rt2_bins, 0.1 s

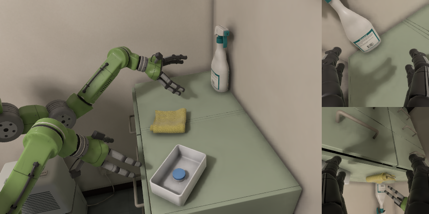R 474 66 1, 53 35 -77, -55 84 0, 126, tips 18 -74 147, 18 74 147, -18 74 147, -18 -74 147. L 743 381 70, 89 -5 -44, -29 -82 -49, 126, tips 19 74 147, 18 -74 147, -18 -74 146, -18 74 147. Camera 583 -473 556, 6 80 -59, 98 -15 -11

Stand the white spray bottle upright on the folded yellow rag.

0 128 128 128 128 128 128 0 128 128 128 128 128 128 128 128 128 128 128 128 134 128 127 118 122 136 0 128 128 128 128 128 128 128 128 128 128 128 128
